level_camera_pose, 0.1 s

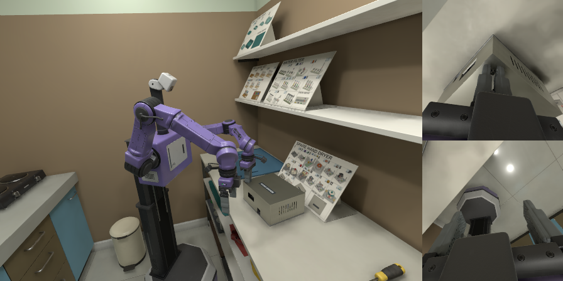R 35 468 656, 0 100 0, -36 0 -93, 94. L 164 546 954, 0 100 0, 61 0 79, 9. Base. Camera 682, -2 30 95, 100 8 0
R509617414500600500464500407094 L541637489500600500561500579009 B500500500

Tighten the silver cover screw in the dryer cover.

L541637489500600500510500600022
